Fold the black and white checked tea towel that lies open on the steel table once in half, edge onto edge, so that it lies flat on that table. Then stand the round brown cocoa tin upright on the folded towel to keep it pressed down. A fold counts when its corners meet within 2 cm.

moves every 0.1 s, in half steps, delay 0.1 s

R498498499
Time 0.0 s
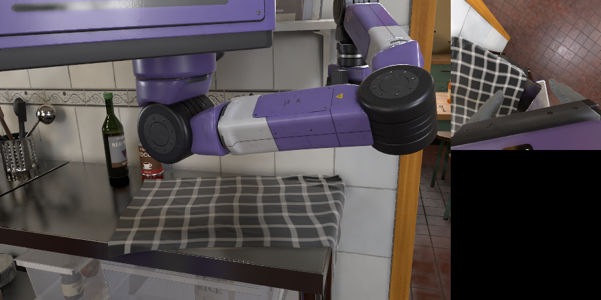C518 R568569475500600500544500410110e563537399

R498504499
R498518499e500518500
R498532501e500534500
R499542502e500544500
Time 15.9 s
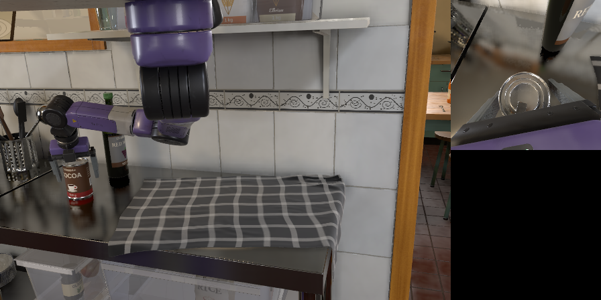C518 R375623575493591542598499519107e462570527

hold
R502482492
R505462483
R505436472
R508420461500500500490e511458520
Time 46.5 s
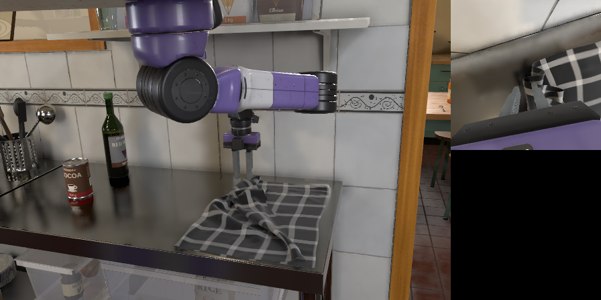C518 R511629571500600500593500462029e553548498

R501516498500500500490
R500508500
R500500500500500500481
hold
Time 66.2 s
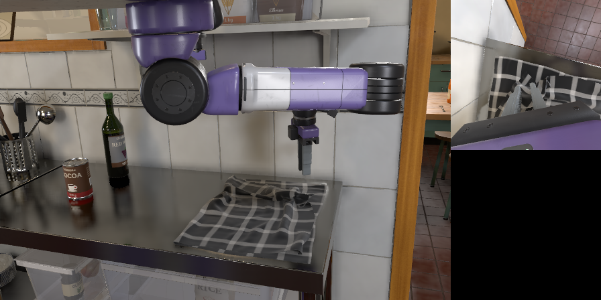C518 R555615542502600509515509402022e573538454

R499498502
hold
hold
hold
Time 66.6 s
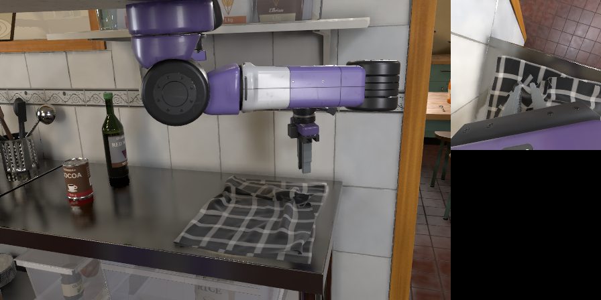C518 R555614544502600507519506402022e572537457

hold
R501498496
hold
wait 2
R501498498500494500495
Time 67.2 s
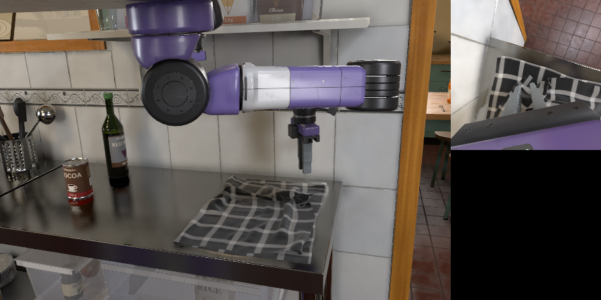C518 R556614544502600507519506402022e573538456

R501500498500488500500
R502502499498478499500
R504504499498470499500
R504504501499466498500
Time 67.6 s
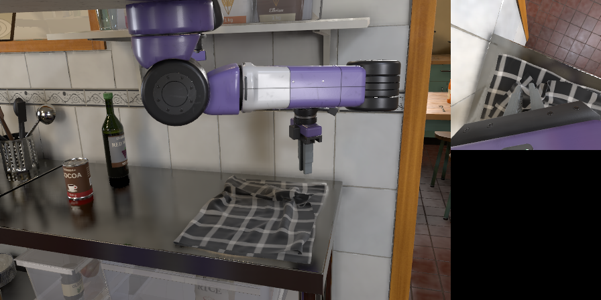C518 R556615544502600506531506405017e573538456

R504504499499466498500
R504504499498466499500
R504506499496464499500
R502506499496464499500
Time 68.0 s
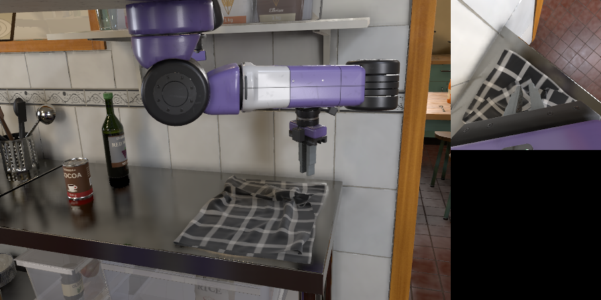C518 R558617544501600505555504417017e572537457

R502504499498466499500
R504504499498466499500
R504506501498464499500
R502506501498464499500
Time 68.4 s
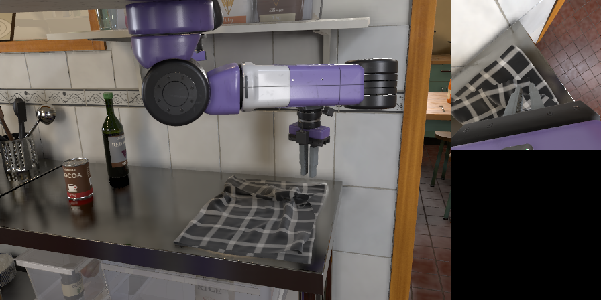C518 R559618544500600503576502435017e572537458

R502504499498466499500
R504504499498466499500
R502506499499466498500
R501506498499464498500
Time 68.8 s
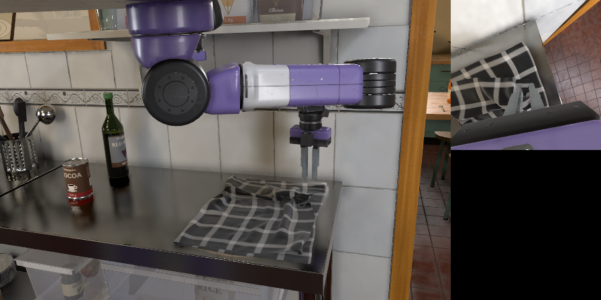C518 R559620544500600502591501458017e572537460

R502510499498466499500
R502534501498480499500
R499558502498492499500
R498552499
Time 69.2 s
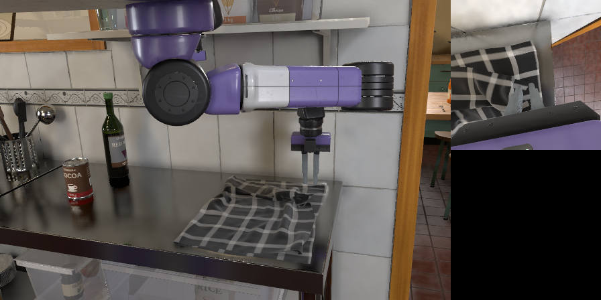C518 R560627544500600500597500477017e572539461

R498536499
R500524500e497524497
R498518499502500501494e497522495
R500510500
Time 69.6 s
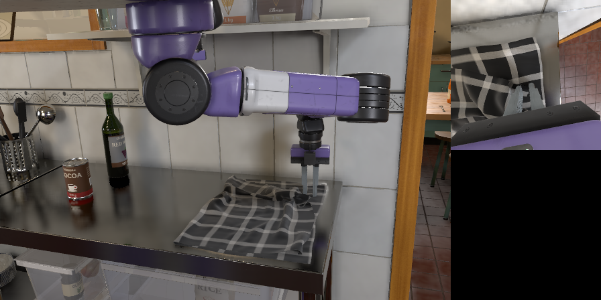C518 R560635544500600500597500477017e571545462

R500502500500500500491
hold
R499500498501500498495
hold
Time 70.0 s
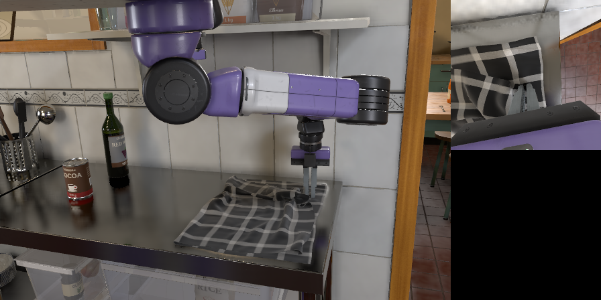C518 R560636545500600500597500478000e570546462

R500500500
hold
hold
hold
R498494499500500500509
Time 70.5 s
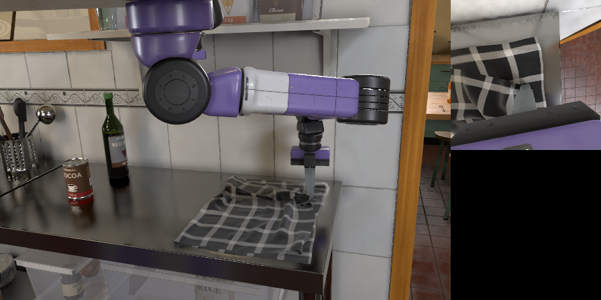C518 R560636545501600501597500478000e570546462

R498488499500500500527
R495488503
R493492504
R491496504
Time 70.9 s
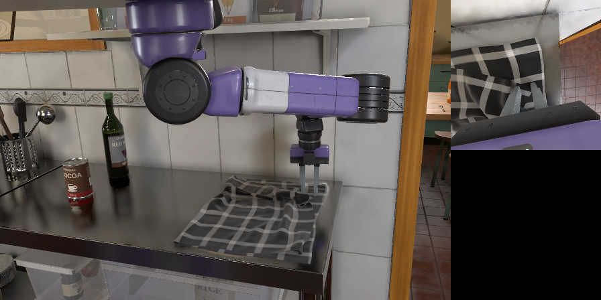C518 R559634545500600501597500478027e570545463

R491500502
R494504500
R496506499
R498506499
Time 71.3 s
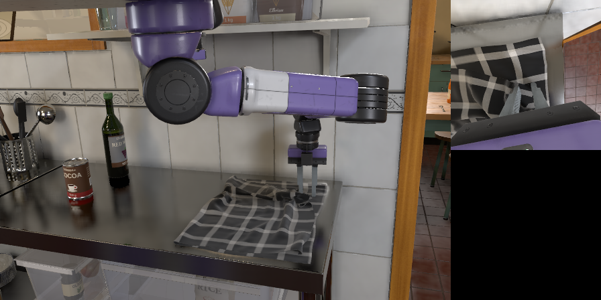C518 R558635546500600500597500478027e570546464

R498504499500500500492
R500502500
R500502500500500500490
hold
